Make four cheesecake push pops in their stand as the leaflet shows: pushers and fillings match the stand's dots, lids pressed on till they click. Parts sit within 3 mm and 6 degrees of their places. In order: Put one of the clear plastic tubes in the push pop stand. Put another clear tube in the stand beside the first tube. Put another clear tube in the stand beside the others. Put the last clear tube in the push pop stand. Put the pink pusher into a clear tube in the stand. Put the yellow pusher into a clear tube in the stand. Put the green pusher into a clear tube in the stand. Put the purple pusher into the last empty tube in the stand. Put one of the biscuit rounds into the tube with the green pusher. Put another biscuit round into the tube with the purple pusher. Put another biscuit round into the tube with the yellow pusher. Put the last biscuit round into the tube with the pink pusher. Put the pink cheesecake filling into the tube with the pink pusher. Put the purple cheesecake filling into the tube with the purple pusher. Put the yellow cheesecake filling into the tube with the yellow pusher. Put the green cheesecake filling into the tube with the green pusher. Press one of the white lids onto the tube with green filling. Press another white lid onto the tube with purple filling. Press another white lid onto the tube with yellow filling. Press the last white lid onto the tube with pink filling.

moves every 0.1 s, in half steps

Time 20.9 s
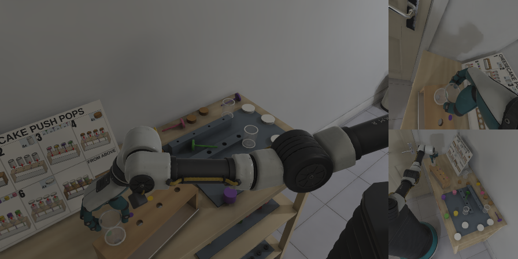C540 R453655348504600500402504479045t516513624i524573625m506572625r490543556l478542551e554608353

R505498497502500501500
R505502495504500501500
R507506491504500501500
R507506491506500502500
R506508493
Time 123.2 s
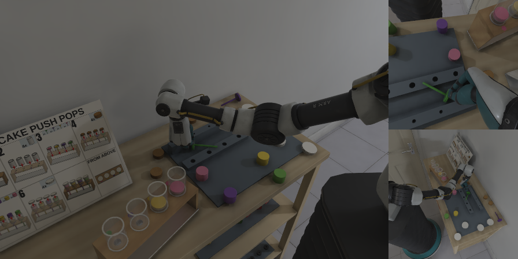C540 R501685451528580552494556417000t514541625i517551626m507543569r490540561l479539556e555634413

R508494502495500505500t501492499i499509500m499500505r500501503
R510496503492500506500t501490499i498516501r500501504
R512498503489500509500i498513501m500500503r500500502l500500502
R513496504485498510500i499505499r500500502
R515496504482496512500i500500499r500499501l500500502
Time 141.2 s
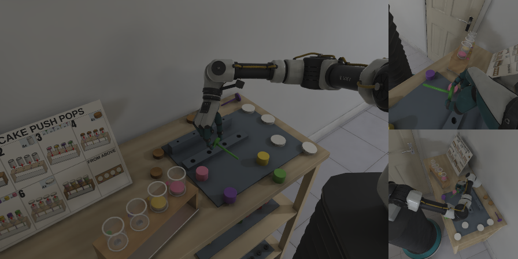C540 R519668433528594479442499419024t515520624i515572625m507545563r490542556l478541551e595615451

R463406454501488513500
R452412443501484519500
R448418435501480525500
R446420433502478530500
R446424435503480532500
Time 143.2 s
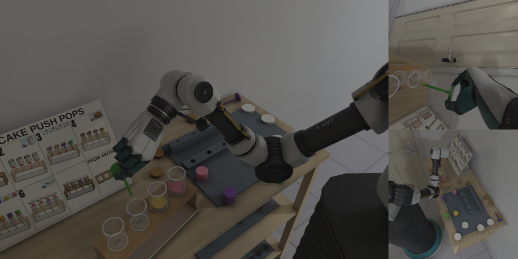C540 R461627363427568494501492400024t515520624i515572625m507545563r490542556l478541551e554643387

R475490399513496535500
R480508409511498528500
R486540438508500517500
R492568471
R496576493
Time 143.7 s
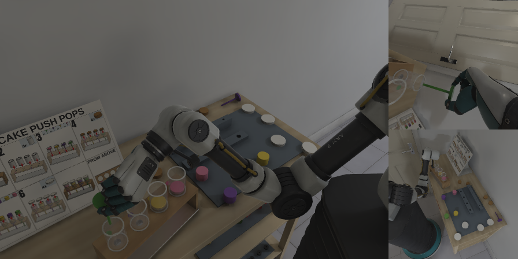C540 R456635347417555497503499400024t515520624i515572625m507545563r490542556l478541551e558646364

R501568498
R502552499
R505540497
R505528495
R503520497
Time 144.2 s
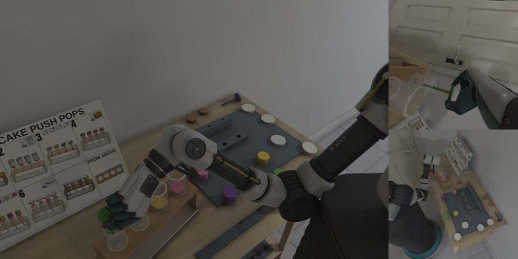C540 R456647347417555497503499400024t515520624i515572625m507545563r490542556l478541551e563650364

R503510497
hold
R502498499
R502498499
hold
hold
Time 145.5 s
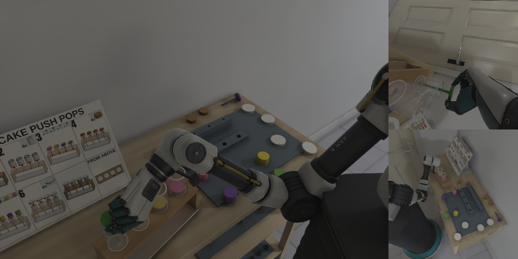C540 R456650347417556497503499400024t515520624i515572625m507545563r490542556l478541551e565651364

R502510499
R502510499
R502512499
R502510499
R502508499
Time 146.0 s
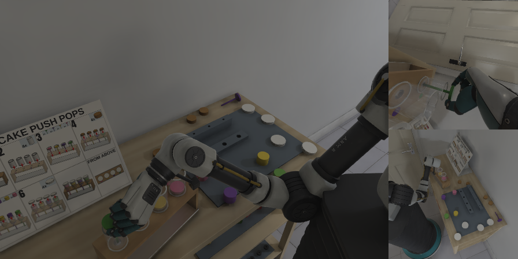C540 R456654347418556497503499400024t515520624i515572625m507545563r490542556l478541551e566652365

R503506497
R503504497
R501502496
hold
hold
R502498499
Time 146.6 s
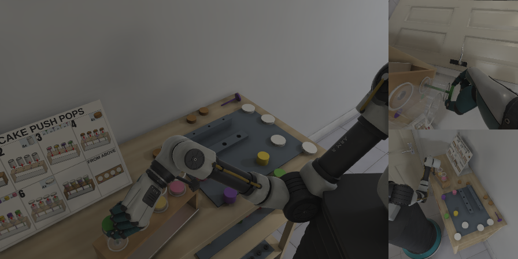C540 R456655347417556497503499400024t515520624i515572625m507545563r490542556l478541551e566652365

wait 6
R505496497
hold
hold
R502498499
hold
hold
Rt501505499i501494499
Rt500501500i500499500
Rt500498500i500502500
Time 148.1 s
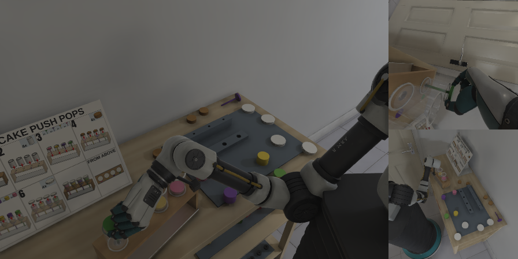C540 R457655347418556497503499400025t515519624i515573626m507545563r490542556l478541551e567653365

Rt500496500i500504500
Rt500492500i500509500m500499503r500499502l500499502
Rt500494500m500499506r501497503l501497503
Rt500497500i500504500r500499506l500498505
Rm500500506r500500504l500499503
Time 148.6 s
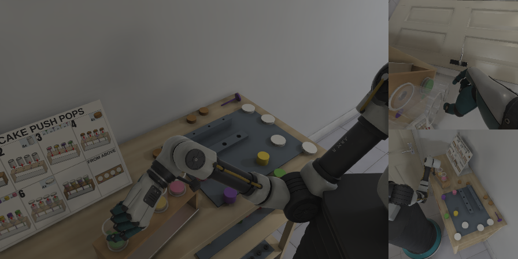C540 R457655347417556497503499400036t515512624i515582626m507544568r490540560l479539554e567653365

Rm499500505r500499503l500500502
Rm499500505r500500502l501500502
Rr500500502
Rr500500502l500500502
Rr500500502l500500502
R502496499
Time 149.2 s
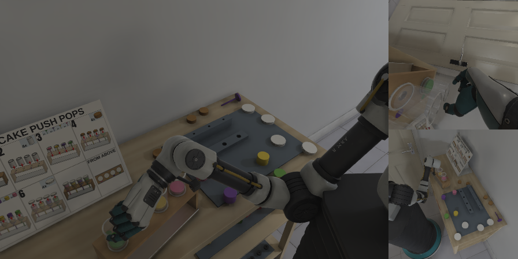C540 R457655347417556497503499400036t515512624i515582626m506544574r490540565l479539559e567653365

R502490499
R502482499
R502472499
R505466497
R507458498
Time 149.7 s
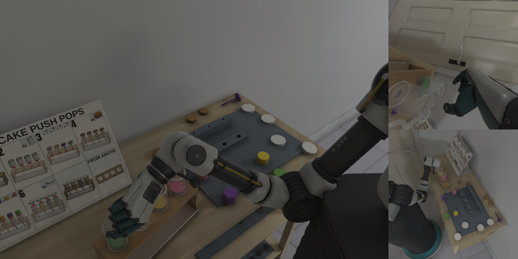C540 R457651348417556497503499400036t515512624i515582626m506544574r490540566l479539559e566652365

R506454500
R508450502
R508450502
R510454503
R508462502
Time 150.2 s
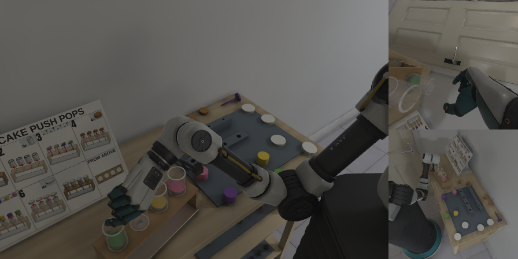C540 R458641348417556497503499400036t515512624i515582626m506544574r490540566l479539559e562650364

R506474502
R504480499
R502486499
R502490499
hold
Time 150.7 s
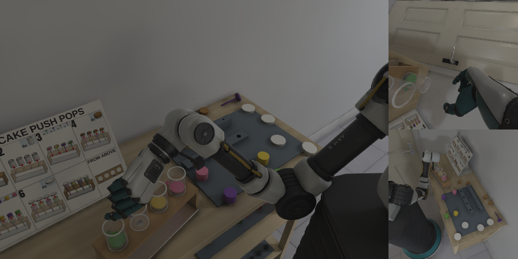C540 R459637349417556497503499400036t515512624i515582626m506544574r490540566l479539559e561649365

hold
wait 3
B498498499
B493492496
B485483493
B478476490
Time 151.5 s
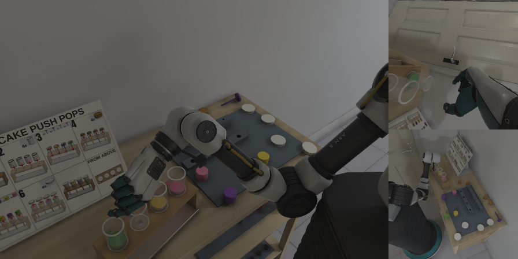C540 R461637352418557498502500400036t515512624i515582626m506544574r490540566l479539559e564649369

B475473488
B475474487
B479478490
B487486493
R494500486502500499500
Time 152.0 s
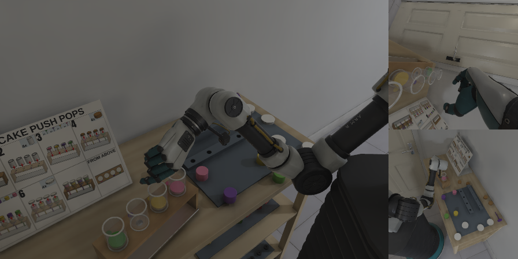C540 R475636373417556501498499400036t515512624i515582626m506544574r490540566l479539559e576649382

hold
hold
hold
hold
hold
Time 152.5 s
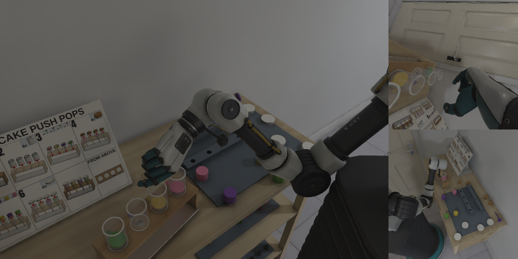C540 R473637371418557501498500400036t515512624i515582626m506544574r490540566l479539559e576649382

hold
hold
hold
R503496503t500499500i500501500
R510494515
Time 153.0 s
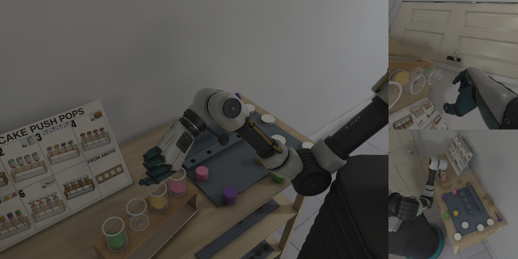C540 R474637372418557501498500400036t515512624i515582626m506544574r490540566l479539559e576649382

R515494527498502499500
R517494536497506497500
R518498545495510496500
R519502551493512494500
R520512560490516491500
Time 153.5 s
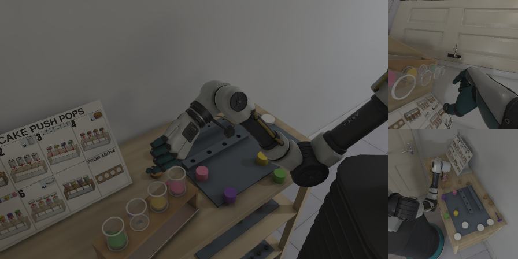C540 R478637382419559504493497400037t515511624i515582626m506544574r490540566l479539559e579651393

R523514567487522488500
R523522573485526487500
R520524576483530487500
R519530580482532484500
R519530580480532484500
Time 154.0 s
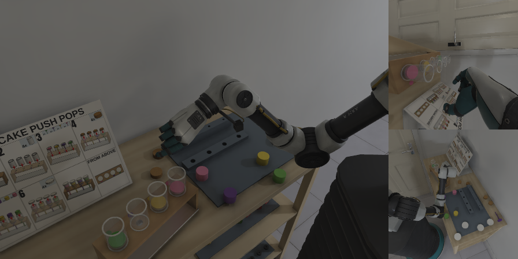C540 R483643400428569512470486406037t515511624i515582626m506544574r490540566l479539559e588654411

R522530583480532484500
R522530585480532484500
R523530588482532484500
R522532591482534484500
R524532590482532482500
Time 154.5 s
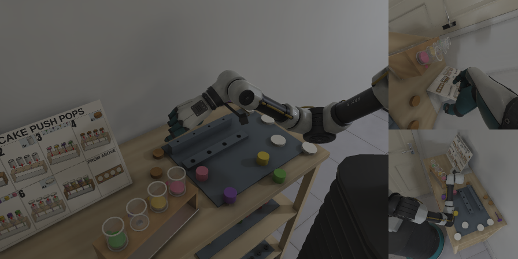C540 R488652422443580517443476421037t515511624i515582626m506544574r490540566l479539559e600649433

R526530591482532482500
R528528591482532484500
R528528591482534484500
R529528589479534486500
R530528585479534486500
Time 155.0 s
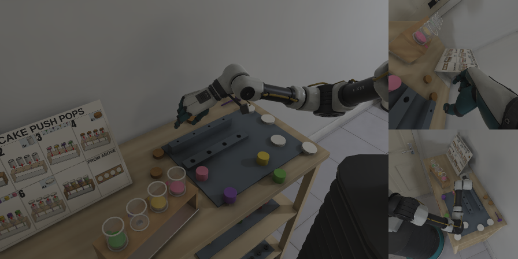C540 R496660445459590516421474444037t515511624i515582626m506544574r490540566l479539559e611638450

R532528586481534486500
R530526583481534486500
R533524582480534488500
R533524580480536490500
R535524581482536491500
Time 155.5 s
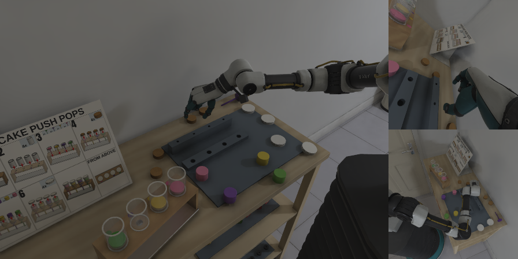C540 R504667466473596509406476474037t515511624i515582626m506544574r490540566l479539559e620625462

R537522583482536491500
R540522584482536491500
R544522585484536491500
R547522584484536491500
R549520583484536491500
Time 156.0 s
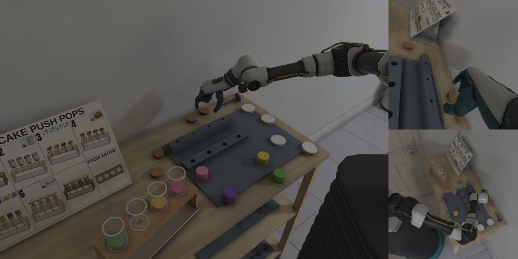C540 R515674487482598501402482507037t515511624i515582626m506544574r490540566l479539559e624611468

R550518581485538494500
R550518579485538494500
R553518577485538496500
R555516576484538498500
R554514572486540498500
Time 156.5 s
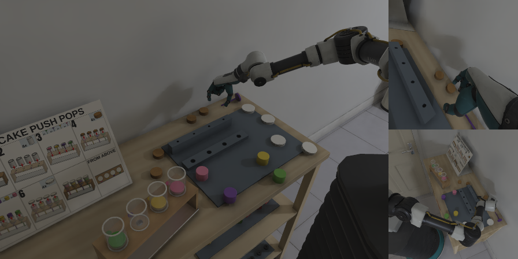C540 R527679507485599492409489540037t515511624i515582626m506544574r490540566l479539559e625601472

R552514565485540500500
R554512559485540502500
R554512557487538502500
R555508555487536502500
R554508553488536505500
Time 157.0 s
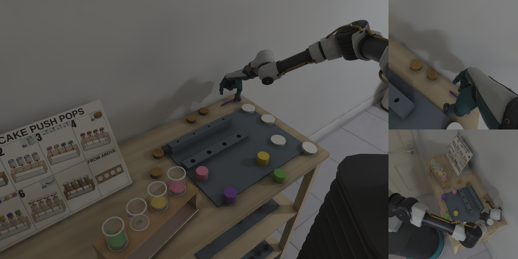C540 R540684522479597485427495568037t515511624i515582626m506544574r490540566l479539559e626598472

R549504547490534506500
R546504542490530506500
R540500534493526504500
R537500529495522505500
R533502522497518503500
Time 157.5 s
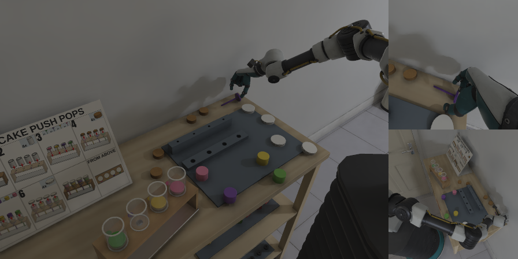C540 R550686534471594484446498584037t515511624i515582626m506544574r490540566l479539559e628599472

R528502518497516503500
R518500509498510501500
R510500503498506501500
R503498497
hold
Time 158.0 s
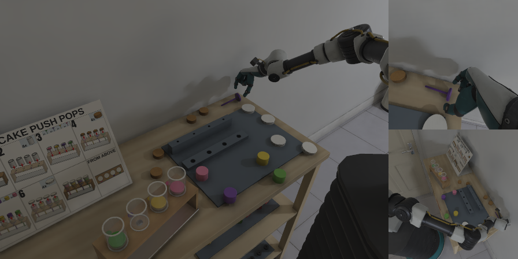C540 R554687538468593484453499588037t515511624i515582626m506544574r490540566l479539559e629601471

hold
hold
hold
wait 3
R501498498
R498506501502500499500
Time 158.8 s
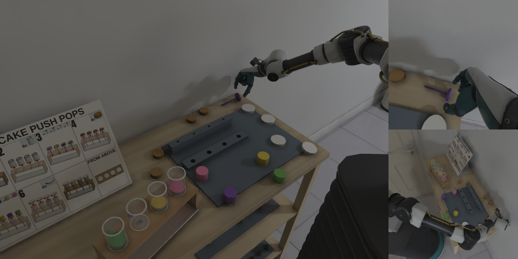C540 R554688539468593484453499588037t515511624i515582626m506544574r490540566l479539559e629602471

R495514503
R494520500501502496500
R494522498501502498500
R497524495
R500520494
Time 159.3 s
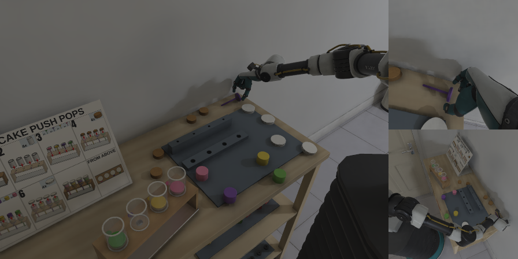C540 R553694540469594484453499588037t515511624i515582626m506544574r490540566l479539559e626614467

R500514494
R500506494
R500502494
hold
R502496494
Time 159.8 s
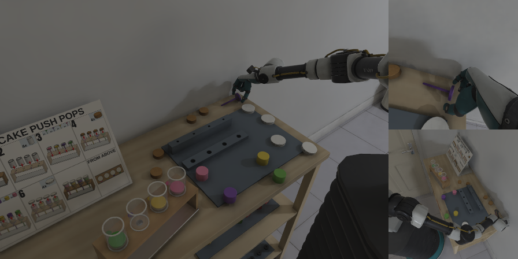C540 R552696540469594485453499588037t515511624i515582626m506544574r490540566l479539559e624618466

hold
hold
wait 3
R500492492
R498492491
R498492491
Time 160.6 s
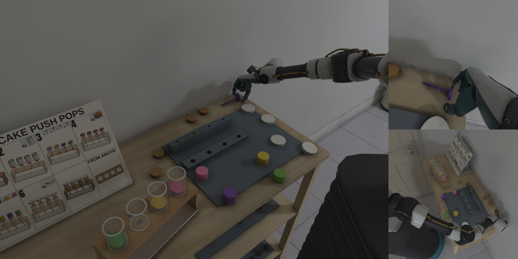C540 R553696540469594485453499588037t515511624i515582626m506544574r490540566l479539559e624617466

hold
hold
R499494496t500504500i500497500
R499494498t500505500i500495500
Rt500505500i500495500
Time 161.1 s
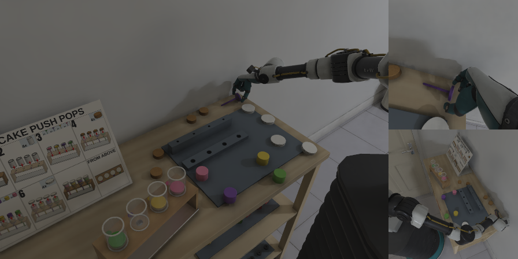C540 R552696540469594485453499588033t515514624i515580626m506544574r490540566l479539559e624617466

R499496496t500504500i500495500
Rt500504500i500494500
Ri500494500
Rt500504500i500494500
Rt500499500i500498500
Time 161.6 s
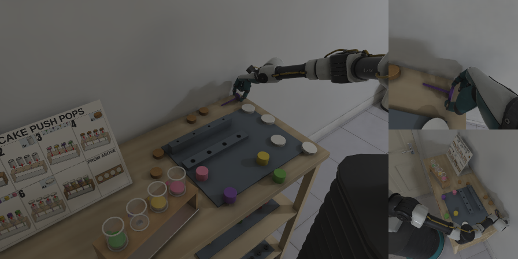C540 R552696540469594485453499588026t515518624i515574626m506544574r490540566l479539559e623618466

Rt500504500i500495499m500500499
Rt501509499i501491498m501500497r500500497l500500498
Rt501511498i501490498l501500497
Rt501512498i501489498m500500497r500500497
Rm500500497r500500497l501501497
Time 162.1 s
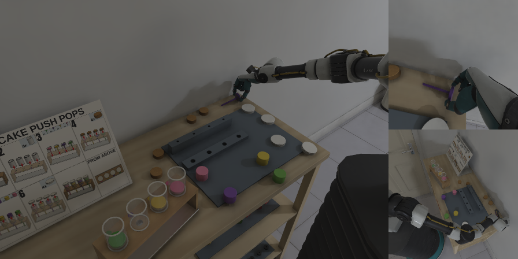C540 R552696540469594485453499588024t515520624i515572625m507544571r490540563l479539557e623618466

Rm500500497
Rm500500497r500500497l500500498
R500490494m500500497r500501497l500500498
R499486496
R495476495502498499500m500500497r500501498l500501498
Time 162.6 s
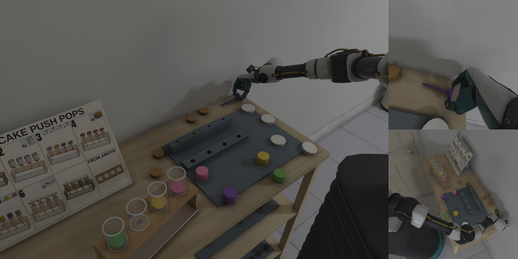C540 R552695540469594485453499589024t515520624i515572625m507544566r490541558l479540553e624617466

R491468489502494499500
R481462480502488499500
R469458468501484498500t500511498m500501498r499501499l500501499
R458456457501478498500
R449456446501472498500
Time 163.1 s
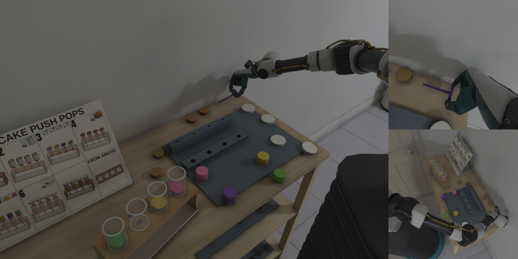C540 R546688536472594483444499583024t515520624i515572625m506545563r490542557l478541551e625610469

R442460434503466497500r500501499
R438460424503462497500
R438460420503460497500
R441458417502458499500
R440460412504458499500
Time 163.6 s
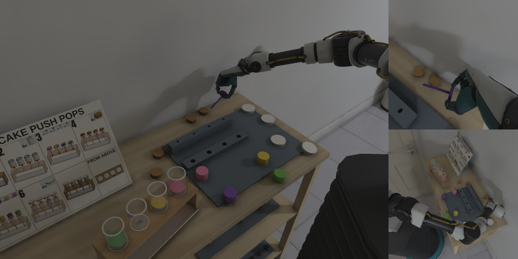C540 R532679519481595477421499562024t515520624i515572625m506545562r490542556l478541551e623604471

R439460408506458502500
R435458407505458504500
R436458403505458505500
R438458403509460507500
R441458402510462509500
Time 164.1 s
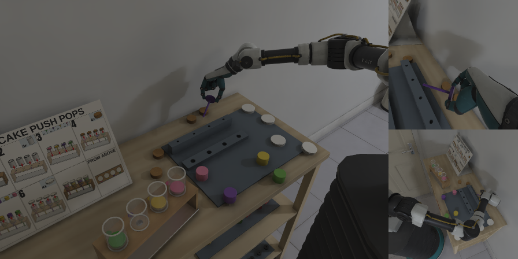C540 R516670497486596477405494530024t515520624i515572625m506545562r490542556l478541551e619608470

R440456404511464512500
R439458408513464514500
R440458410516466517500
R441460408515466519500
R446462412517466519500
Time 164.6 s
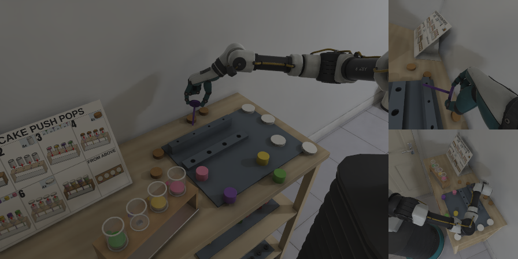C540 R501661475481597484402480499024t515520624i515572625m506545562r490542556l478541551e612620464

R448462412517466521500
R450464413516468523500
R450464411516468523500
R453464408517468521500
R459460403517468521500
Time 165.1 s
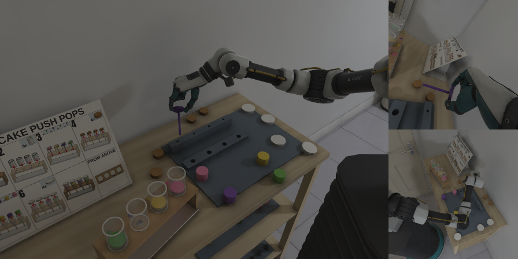C540 R488652454467594491412466469024t515520624i515572625m506545562r490542556l478541551e602631454

R464456398517468521500
R467452397519470520500
R472450394518468516500
R476448395519468514500
R482448397518470511500
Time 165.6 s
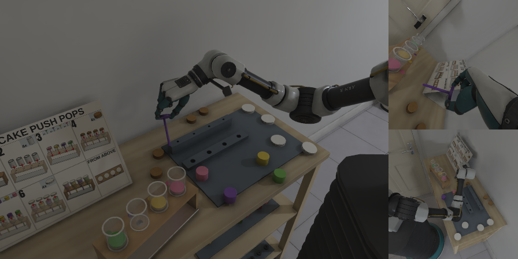C540 R479641430455589495429461441024t515520624i515572625m506545562r490542556l478541551e589639440

R486448396520470510500
R492450396523468508500
R497450393524468511500
R500456396523468513500
R502466405523468515500
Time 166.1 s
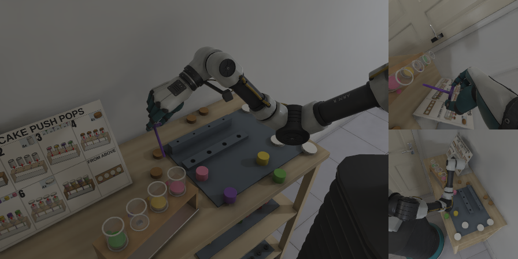C540 R476630405448585498451469418024t515520624i515572625m506545562r490542556l478541551e574642419

R499476415524468517500
R495484422522470519500
R492488425521470521500
R489488428521470523500
R489490430519470522500
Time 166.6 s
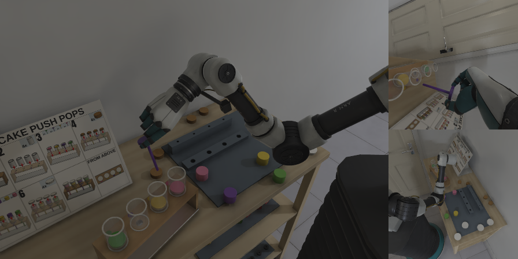C540 R473626386435576499479480404024t515520624i515572625m506545562r490542556l478541551e567642401

R490494433518472524500
R491498435516474523500
R490498439514478523500
R489500443511480520500
R490504447510482517500
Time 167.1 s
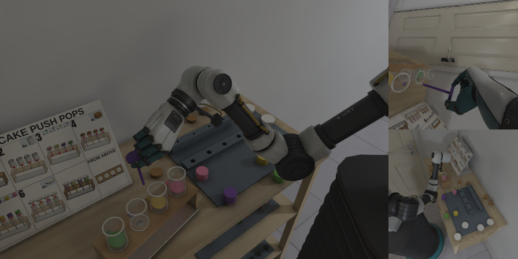C540 R470626371423563493502492400024t515520624i515572625m506545562r490542556l478541551e566641387

R492506454510484515500
R493506460509488513500
R495506467506492510500
R496508476502494507500
R501506484501496504500
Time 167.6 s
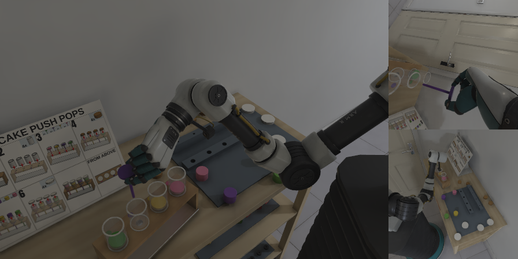C540 R467628362418556489512499401024t515520624i515572625m506545562r490542556l478541551e566641380

R500504492
hold
R501498496
hold
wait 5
R504498499
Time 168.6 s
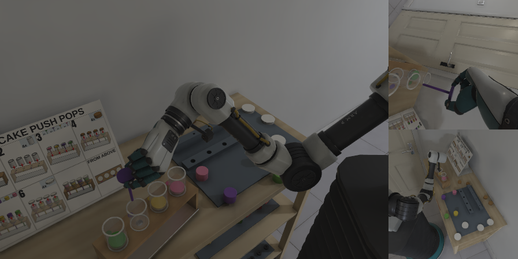C540 R467629361417555488513499401024t515520624i515572625m506545562r490542556l478541551e567641379

R504500501
hold
hold
hold
R504502499
R508510500502500501500
